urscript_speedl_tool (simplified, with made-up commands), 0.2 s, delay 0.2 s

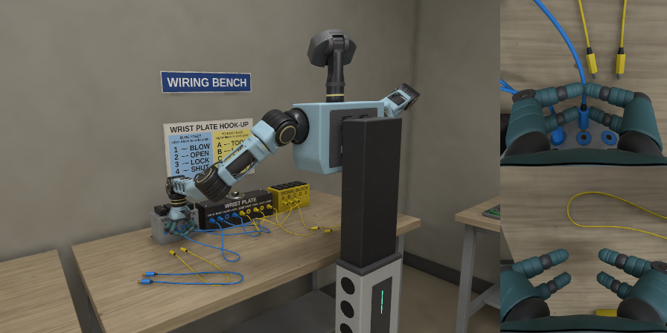R 509 460 1571, 4 100 -7, -82 0 -57, 34, tips 19 -25 110, 19 25 109, -19 26 110, -19 -25 109. L -289 533 1287, 5 100 -7, -83 0 -56, 0, tips 19 6 109, 19 -7 108, -19 -12 108, -19 13 107. Base. Camera 574, -1 19 98, 100 3 0

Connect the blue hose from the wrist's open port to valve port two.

right: speedl(in_tool([0.000, 0.000, 0.000, 0.00, 0.00, 0.00]), a=5)
right: rq_move(177)
right: set_thumb([0.000, 0.000, 0.000])
right: set_index([0.000, 0.000, 0.000])
right: set_middle([0.000, 0.000, 0.000])
right: set_ring([0.000, 0.000, 0.000])
left: speedl(in_tool([-0.036, -0.003, -0.003, 0.00, 0.00, -0.04]), a=5)
left: rq_move(255)
left: set_thumb([0.000, 0.000, 0.000])
left: set_index([0.000, 0.000, 0.000])
left: set_middle([0.000, 0.000, 0.000])
left: set_ring([0.000, 0.000, 0.000])
set_base([0.000, 0.000, 0.00])
